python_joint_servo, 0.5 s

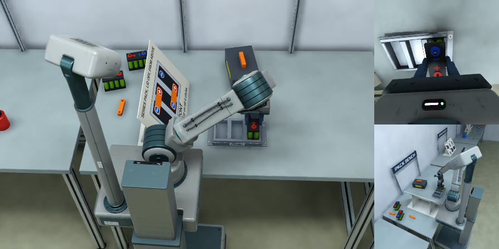R joints -93 -47 -129 119 -57 42 0, 359 -317 85, 0 0 -100, 3 -100 0, 44. Torso joints 614. Base. Camera -894 -258 1660, 61 10 -79, 10 -99 -5
arm.servo_j([-1.627, -0.828, -2.259, 2.080, -0.999, 0.736, -0.005])
arm.gripper.move(0.044)
torso.move(0.614)
base.move(0.000, 0.000, 0.000)

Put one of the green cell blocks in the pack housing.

arm.servo_j([-1.613, -0.877, -2.234, 2.076, -1.068, 0.760, 0.045])
arm.gripper.move(0.030)
torso.move(0.615)
